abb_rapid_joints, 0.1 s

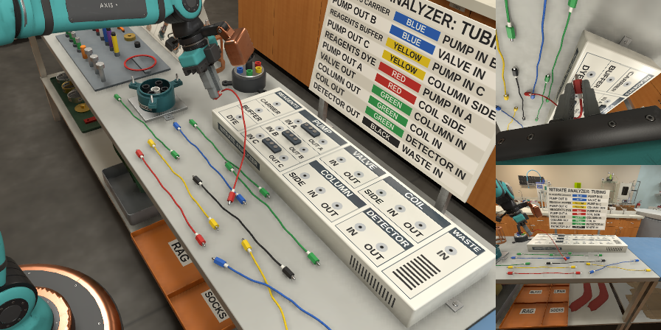R joints -6 -1 104 -22 69 74, 682 -11 141, 17 -33 -93, 88 47 0, 14. Camera 105 -848 769, 48 59 -65, 78 -63 0
MoveAbsJ [-6.1,-0.6,104.1,-21.5,69.3,74.2], vmax, fine, tool0;
g_MoveTo 13.6;

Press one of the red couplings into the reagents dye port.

MoveAbsJ [-6.1,-0.7,104.2,-22.0,69.0,74.5], vmax, fine, tool0;
g_MoveTo 0.0;
